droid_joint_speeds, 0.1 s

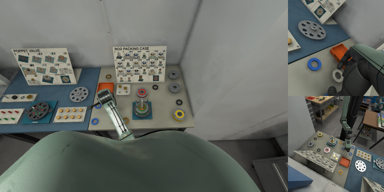R joints -66 10 99 -3 -72 8, 298 523 78, -3 1 -100, 52 85 -1, 34, tips 21 20 135, 21 93 137, 8 52 89, -13 49 80. Torso joints 764. Base. Head 34 58. Camera 87 39 880, 44 30 -85, 56 -83 0

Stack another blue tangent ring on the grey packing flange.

[-0.36, 0.32, -0.73, -0.38, 0.32, 0.54, 0.70, 0.000, 0.000, 0.000, 0.000, 0.000, 0.000, 0.000, 0.000, 0.000, 0.000, 0.000, 0.000, 0.000, 0.000, 0.000, 0.00, 0.00, 0.00]
